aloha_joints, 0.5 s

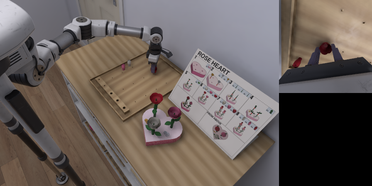R joints -16 84 96 77 94 83 12, 796 -231 41, 0 0 -100, -96 -28 0, 38. Torso joints 690. Base. Camera 3 -637 858, 55 35 -76, 54 -84 0
[-0.282, 1.471, 1.674, 1.343, 1.647, 1.446, 0.218, 0.34, 0.690, 0.000, 0.000, 0.000]

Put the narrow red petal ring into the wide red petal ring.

[-0.288, 1.519, 1.641, 1.404, 1.612, 1.491, 0.161, 0.25, 0.690, 0.000, 0.000, 0.000]
